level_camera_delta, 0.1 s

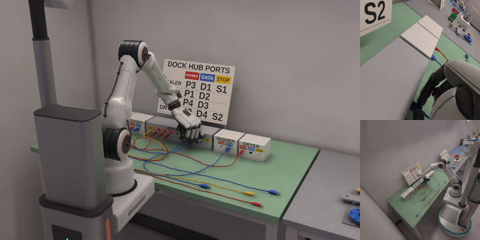R 44 793 1806, -3 100 3, 87 4 -49, 1, tips 25 51 155, 27 81 157, 9 64 89, -14 61 79, -31 59 72. Base. Camera 831, 0 35 94, 100 1 0

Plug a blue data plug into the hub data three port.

R503500508501503501499t503524486i504478486m500500500r500500500l501500500
